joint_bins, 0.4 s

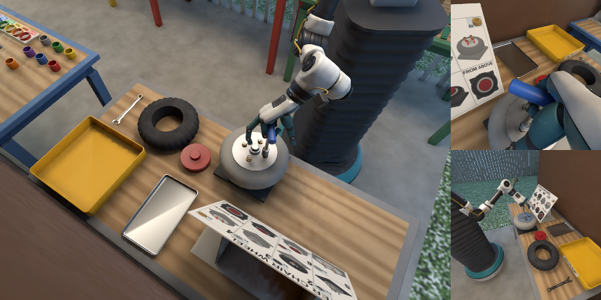R joints 16 15 100 -20 -92 89, 495 -411 219, 39 4 -92, 6 -100 -2, 67, tips 15 -12 123, 21 34 75, 4 106 125, -11 38 58, -22 39 54. Torso joints 462. Base. Camera 921 -519 887, -51 -3 -86, -3 100 -1

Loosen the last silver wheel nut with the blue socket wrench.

136 123 124 119 119 128 178 128 128 128 128 128 128 128 128 128 128 128 128 128 128 128 128 128 128 128
